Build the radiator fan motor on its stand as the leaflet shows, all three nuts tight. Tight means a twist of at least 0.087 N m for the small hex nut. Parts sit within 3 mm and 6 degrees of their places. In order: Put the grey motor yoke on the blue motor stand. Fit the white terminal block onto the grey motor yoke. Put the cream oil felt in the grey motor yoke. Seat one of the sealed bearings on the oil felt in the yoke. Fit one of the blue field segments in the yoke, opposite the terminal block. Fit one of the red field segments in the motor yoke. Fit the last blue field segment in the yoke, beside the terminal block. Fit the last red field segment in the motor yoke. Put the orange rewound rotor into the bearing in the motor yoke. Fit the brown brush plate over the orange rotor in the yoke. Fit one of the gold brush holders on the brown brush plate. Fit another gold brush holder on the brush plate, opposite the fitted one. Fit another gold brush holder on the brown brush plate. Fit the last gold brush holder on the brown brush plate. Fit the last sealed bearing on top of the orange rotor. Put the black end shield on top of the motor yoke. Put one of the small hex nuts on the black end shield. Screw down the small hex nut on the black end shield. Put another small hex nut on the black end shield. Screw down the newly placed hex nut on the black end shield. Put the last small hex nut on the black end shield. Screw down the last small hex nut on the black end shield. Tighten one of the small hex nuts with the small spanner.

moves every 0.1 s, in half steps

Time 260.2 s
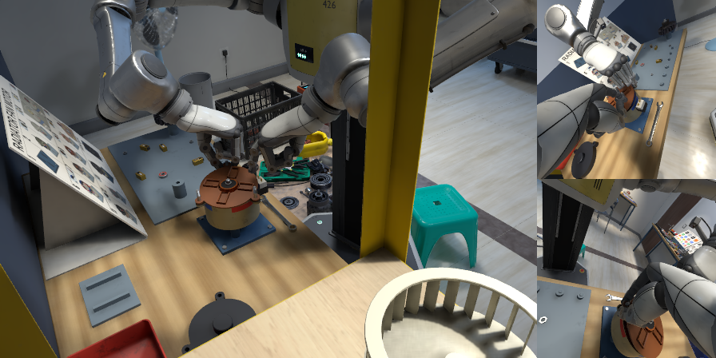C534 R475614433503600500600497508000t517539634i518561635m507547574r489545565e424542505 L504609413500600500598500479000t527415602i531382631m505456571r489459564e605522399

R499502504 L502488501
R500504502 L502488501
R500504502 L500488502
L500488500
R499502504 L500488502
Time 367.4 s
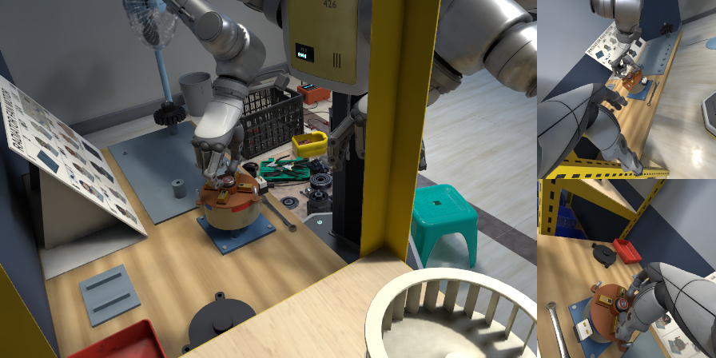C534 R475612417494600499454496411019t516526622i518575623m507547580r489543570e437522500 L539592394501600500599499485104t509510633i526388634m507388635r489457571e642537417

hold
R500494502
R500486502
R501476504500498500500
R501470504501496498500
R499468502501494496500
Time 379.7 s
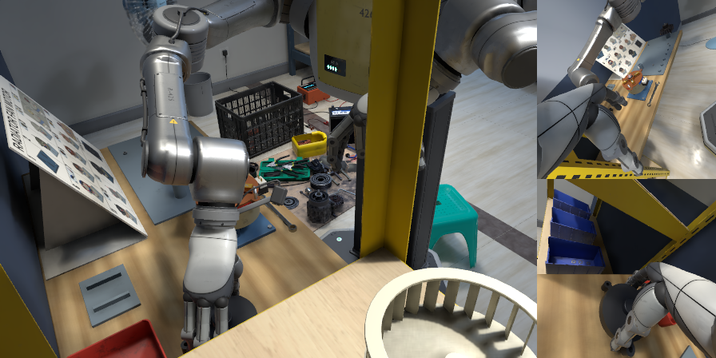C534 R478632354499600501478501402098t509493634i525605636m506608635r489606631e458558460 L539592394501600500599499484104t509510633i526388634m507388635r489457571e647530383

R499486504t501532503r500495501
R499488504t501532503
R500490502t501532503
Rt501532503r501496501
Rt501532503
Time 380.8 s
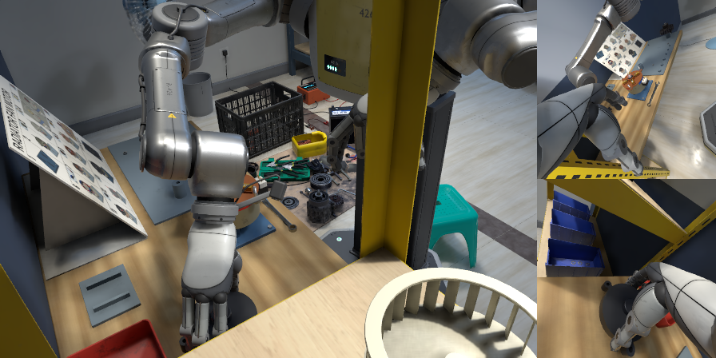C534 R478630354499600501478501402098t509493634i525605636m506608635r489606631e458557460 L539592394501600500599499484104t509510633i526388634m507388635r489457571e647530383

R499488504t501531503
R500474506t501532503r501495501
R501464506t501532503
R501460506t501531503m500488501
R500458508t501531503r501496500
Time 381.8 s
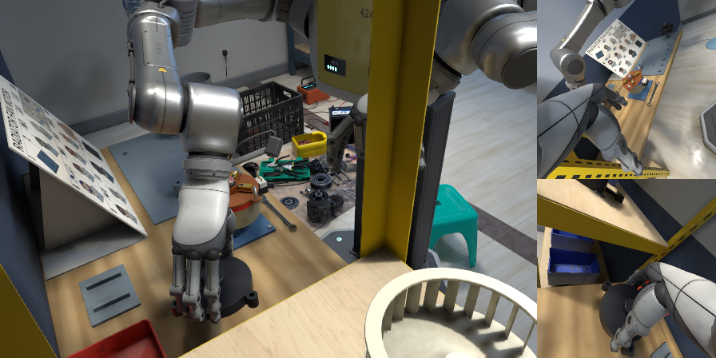C534 R477613358499600500478500402098t509493634i525605635m506608635r489606631e454545464 L539592394501600500599499484104t509510633i526388634m507388635r489457571e647530383

R500458535t501531503
R502456541502502500500t501531503r501496500
R501458547t501531503
R502464549t501531503
R502476551500502500500t501532503
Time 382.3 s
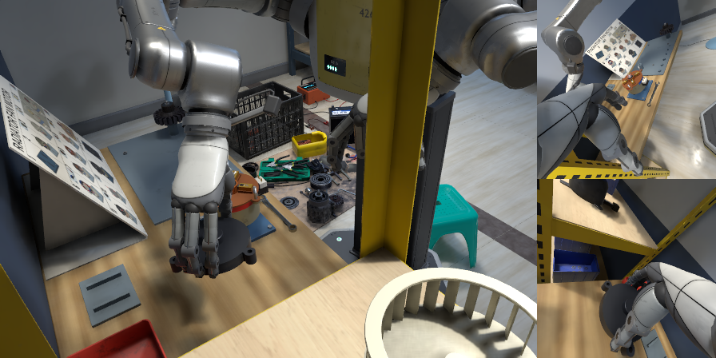C534 R478603368499600501477500403098t509493634i525605635m506608635r489606631e448535472 L539592394501600500599499484104t509510633i526388634m507388635r489457571e647530383

R501488551t501532503r500495501
R501494553502502500500t501531503
R501496555t501531503
R500498558502502500500t501531503r501496500
R500496558t501531503
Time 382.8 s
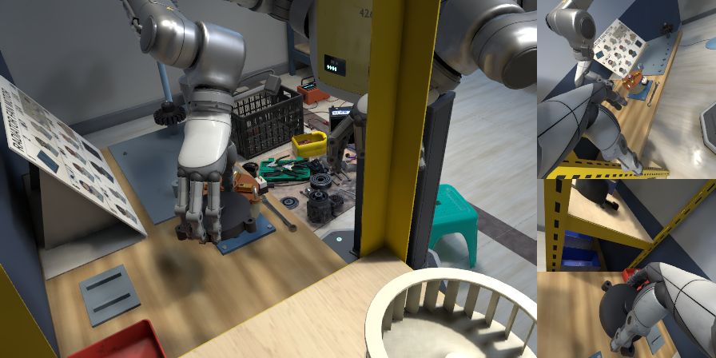C534 R478602382499600500475500403098t509493634i525605635m506608635r489606631e442529482 L539592394501600500599499484104t509510633i526388634m507388635r489457571e647530383

R501496555500502500500t501531503e485480531
R501496553500504500500t501531503e487480530
R501496553t501531503r501495501e486484528
R499498554502502500500t501531503i497485502e486488528
R499498552502502500500t501531503
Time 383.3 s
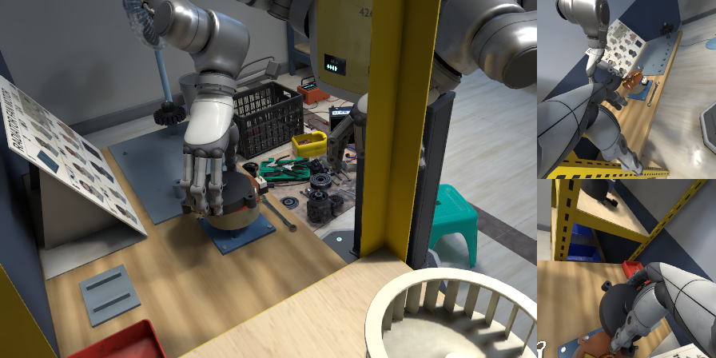C534 R478601397499600500472500404098t509493634i525605635m506608635r489606631e437523491 L539592394501600500599499484104t509510633i526388634m507388635r489457571e647530383

R500500549502502500500t501531503m501489500r501496501
R503500547502502500500t501531503
R503502545502502501500t501531503
R502504543t501531503r500497500
R501504539500502500500t501531503
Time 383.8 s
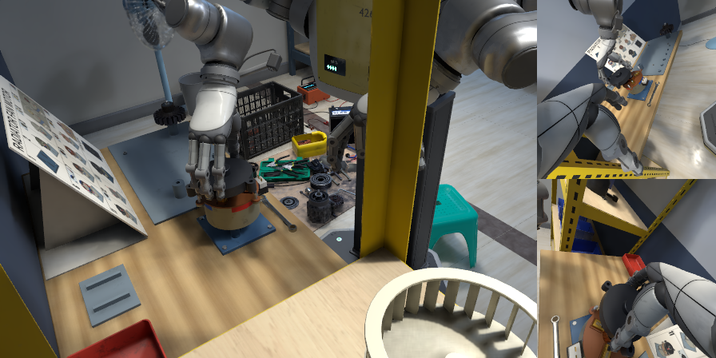C534 R478602409499600501471500404098t509493634i524605636m506608635r489606632e435520498 L539592394501600500599499484104t509510633i526388634m507388635r489457571e647530383

R501504537t501531503
R503504536t501531503r501496500
R503502528502502501500t501531503
Rt501531503
R501498504t501531503r501495501
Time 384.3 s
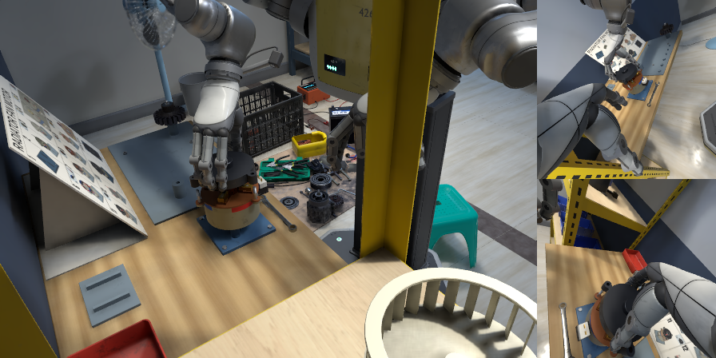C534 R478604416499600501469501405098t509493634i524605636m506608635r489606631e433519502 L539592394501600500599499484104t509510633i526388634m507388635r489457571e647530383

Rt501531503
Rt501531503
Rt501531503r501496500
Rt501531503
Rt501531503
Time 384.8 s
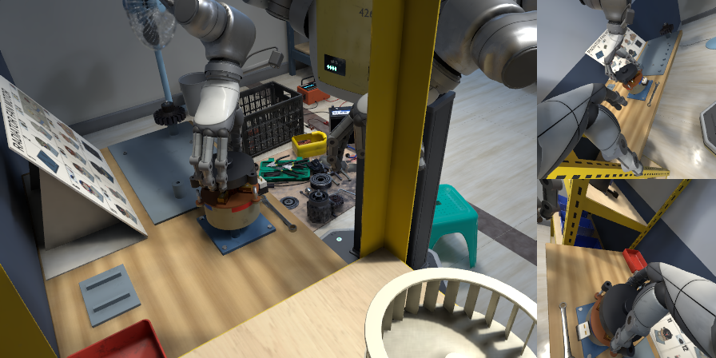C534 R478604416499600501469501405098t509493634i524605636m506608635r489606631e433519502 L539592394501600500599499484104t509510633i526388634m507388635r489457571e647530383

Rt501531503
Rt501531503i498484501r500495501
Rt501531503
R501498504t501531503
R501502504t501531503m500489500r501496501
R501504506t501531503
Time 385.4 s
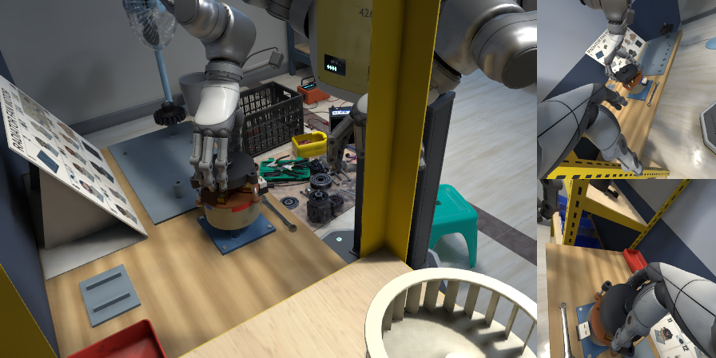C534 R478604416499600501469501405098t509493634i525605635m506608635r489606632e433520501 L539592394501600500599499484104t509510633i526388634m507388635r489457571e647530383

R500504506t501531503
R500502506t501531503r501497500
R501502504t501531503
R503502503t501531503
Rt501531503
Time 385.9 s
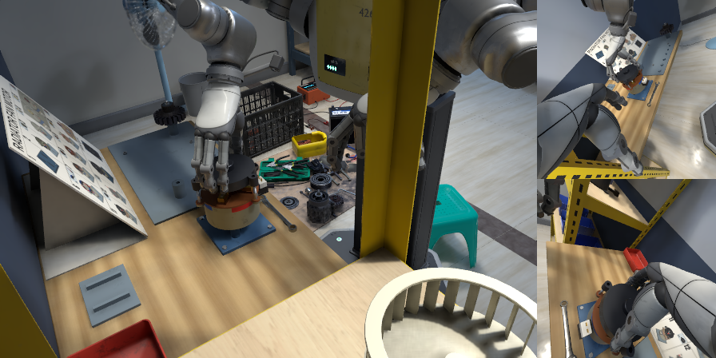C534 R478606416499600501469501405098t509493634i524605635m506608635r489606631e433520501 L539592394501600500599499484104t509510633i526388634m507388635r489457571e647530383

Rt501531503r500496501
R499496504500500498500t501531503
Rt501531503
R500498502t500531503r501497500
Rt500531503
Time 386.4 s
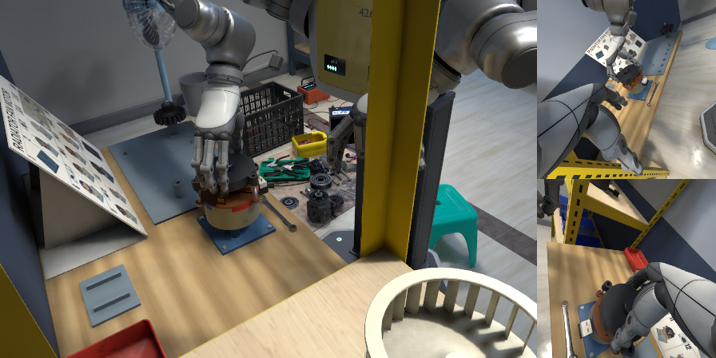C534 R478606416500600501469501405097t509493634i524605635m506608635r489606632e433521501 L539592394501600500599499484104t509510633i526388634m507388635r489457571e647530383

Rt500531503
Rt500531503r501496500
Rt500531503
Rt500531503
R499498504500500502500t500531503
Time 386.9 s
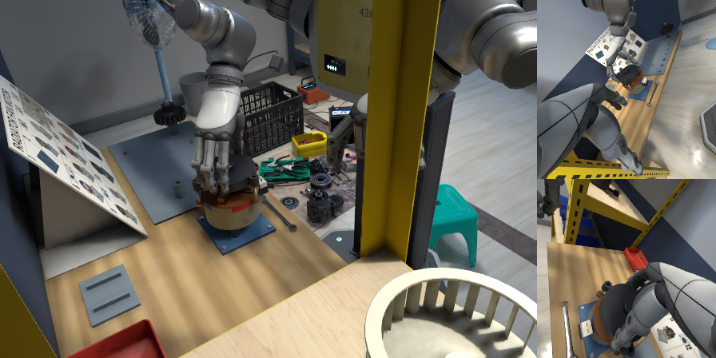C534 R479606416499600501469501405097t509493634i524605635m506608635r489606631e433521501 L539592394501600500599499484104t509510633i526388634m507388635r489457571e647530383

Rt500531503r500495501
R500500502500498502500t500531503
Rt500531503
R499500502t500531503r501496500
R499500504t500531503
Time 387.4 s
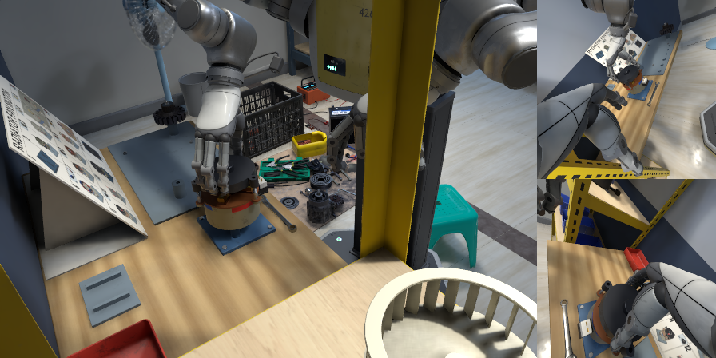C534 R478606416498600502470501405097t509493634i524605635m506608635r489606631e433521501 L539592394501600500599499484104t509510633i526388634m507388635r489457571e647530383

R501502504t500531503
Rt500531503
R500500502t500531503r501495501
Rt500531503
R501500504t500531503
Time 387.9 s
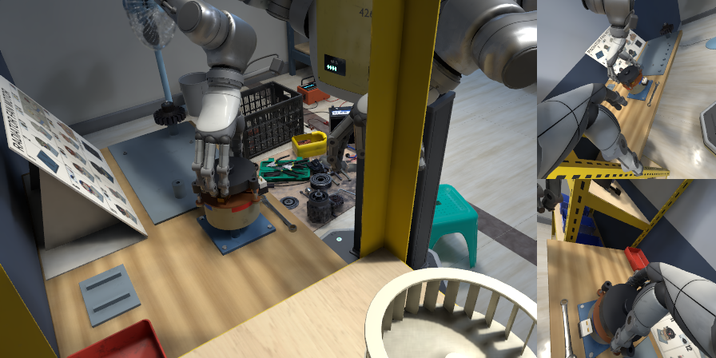C534 R478607416498600502470501405097t509493634i524605635m506608635r489606631e433521501 L539592394501600500599499484104t509510633i526388634m507388635r489457571e647530383

R501500504t500531503i499484502r500496501
R500502502t500531503
R499502502t500531503
Rt500531503r501497500
R501500504t500531503
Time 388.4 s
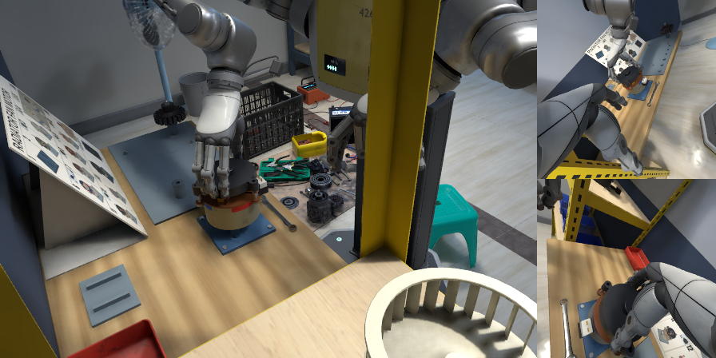C534 R478608416498600502470501405097t509493634i525605636m506608635r489606632e433522500 L539592394501600500599499484104t509510633i526388634m507388635r489457571e647530383

R501502504t500531503
Rt500531503r500496501
Rt500530503
Rt500530503
Rt500531503r501497500
Rt500531503
Rt500531503
Rt500530503r500496500
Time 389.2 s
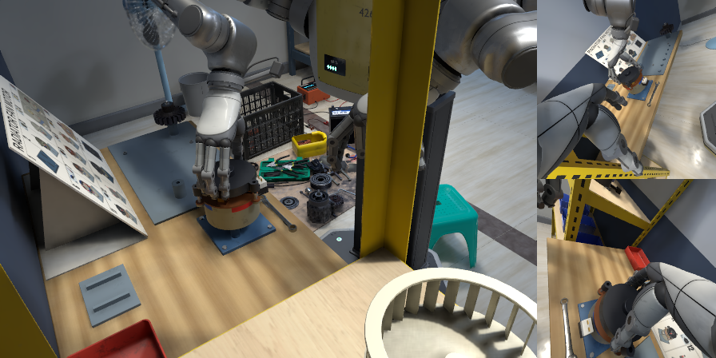C534 R478609416498600502470501405097t509493634i525605636m506608635r489606631e433522500 L539592394501600500599499484104t509510633i526388634m507388635r489457571e647530383

Rt500530503
Rt500530503
R501498504t500530503r501495501
R501500504t500530503
R501502504500502500500t500530503
R500502502t500530503r500496500
R500500502t500530503
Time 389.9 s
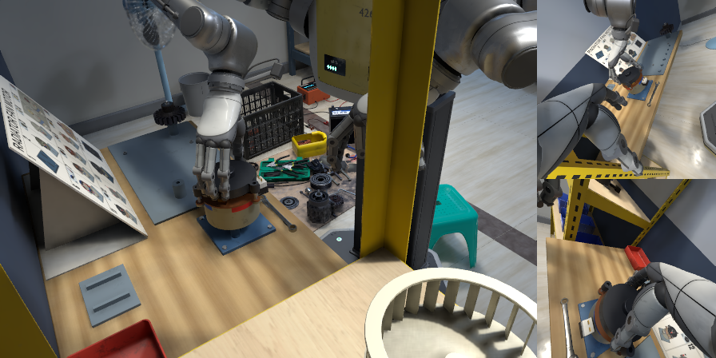C534 R478609416498600502469501405097t509493634i525605636m506608635r489606631e433522500 L539592394501600500599499484104t509510633i526388634m507388635r489457571e647530383

R501500504t500531503
R501502504t500531503r501495501
Rt500530503
R500500502t500530503
R500500502t500530503i498484501r500496501
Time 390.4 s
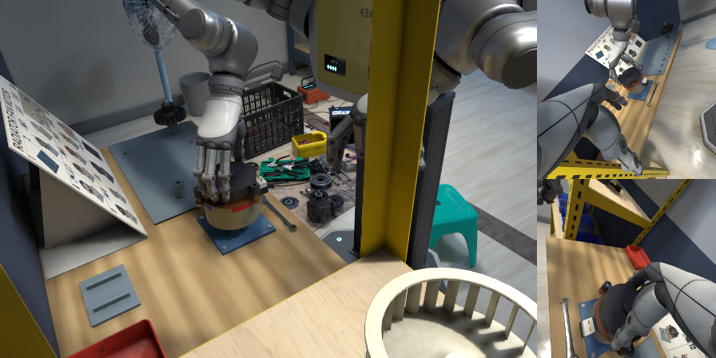C534 R478610416498600502469501405097t509493634i525605636m506608635r489606631e433523499 L539592394501600500599499484104t509510633i526388634m507388635r489457571e647530383

R499502504t500530503
R499502504t500530503
R500500502t500530503r501497500
R502502501t500530503
Rt500530503
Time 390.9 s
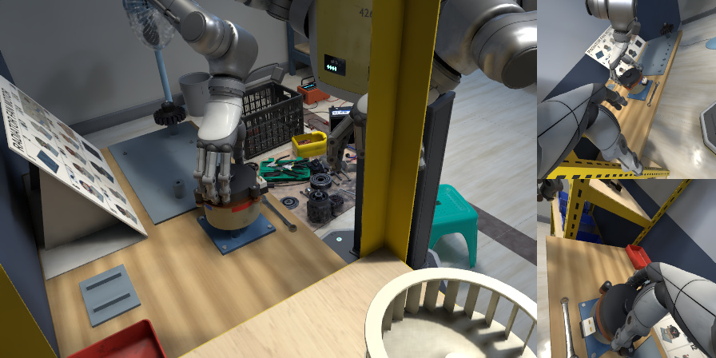C534 R478611416498600502469501405097t509493634i525604635m506608635r489606632e433524499 L539592394501600500599499484104t509510633i526388634m507388635r489457571e647530383

R501500504t500530503r500496500
R499500504t500530503
R499500504t500530503e503498497
R500500502t500530503r501495501
R501502504t500529502m501488500r500496501
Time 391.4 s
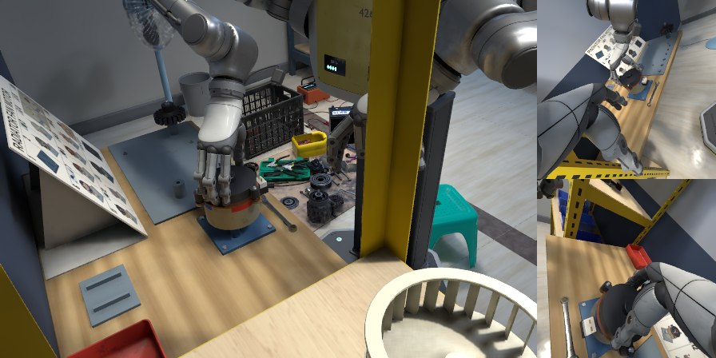C534 R478612416498600502469501405096t509495634i525604636m506608635r489605631e433523498 L539592394501600500599499484104t509510633i526388634m507388635r489457571e647530383

R501502504t500529502
Rt500529502r500497500
R501502504t500529503i498484502
Rt500529503
R500502502t500529502i499484501m500489500r500496500
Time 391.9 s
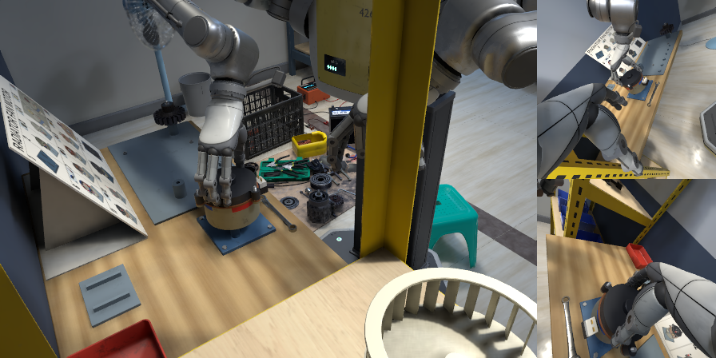C534 R479613416499600502468501405091t510498635i524603636m506607635r488605631e433524498 L539592394501600500599499484104t509510633i526388634m507388635r489457571e647530383

R499498502t500528501
Rt500529502r501495501
Rt500528501
Rt500528501i500484501m501489500
Rt500529501
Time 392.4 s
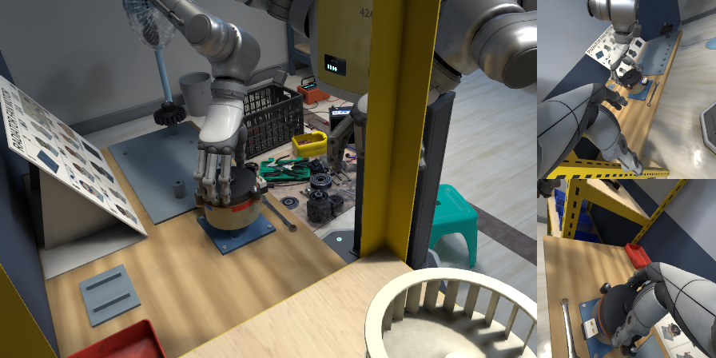C534 R479612416498600501467501406090t510498635i524602636m506606635r488603632e433523498 L539592394501600500599499484104t509510633i526388634m507388635r489457571e647530383

Rt500528501
Rt500529501
Rt500529501
Rt500529501r501496500
Rt501529501r502496500
